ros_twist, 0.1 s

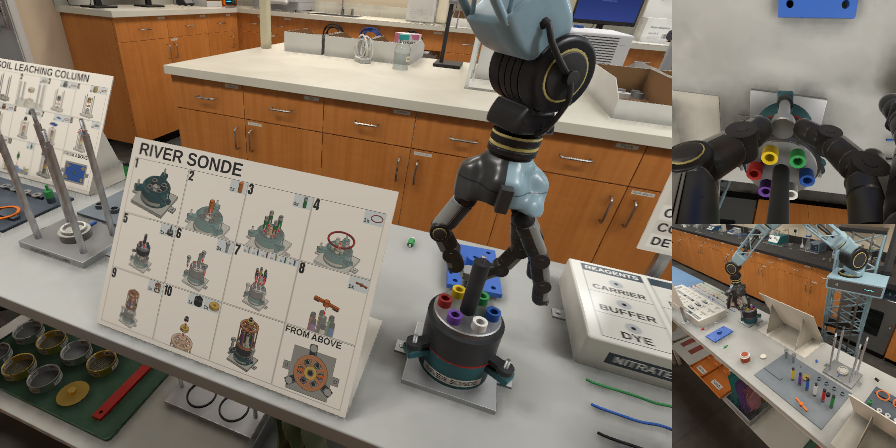R 496 -586 139, -1 4 -100, -18 -98 -4, 19, tips 0 -23 175, 30 95 176, 0 19 178, -30 95 177. Base. Camera 3 -413 480, 86 6 -51, 11 -99 6

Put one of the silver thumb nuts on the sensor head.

twist: {linear: {x: 0.000, y: 0.000, z: 0.000}, angular: {x: 0.00, y: 0.00, z: 0.00}}
gripper: {position: 0.022}
thumb: {thumb_x: 0.000, thumb_y: -0.020, thumb_z: 0.005}
index: {index_x: 0.000, index_y: 0.000, index_z: 0.000}
middle: {middle_x: 0.000, middle_y: 0.019, middle_z: -0.005}
ring: {ring_x: 0.000, ring_y: 0.000, ring_z: 0.000}
cmd_vel: {linear: {x: 0.000, y: 0.000}, angular: {z: 0.00}}
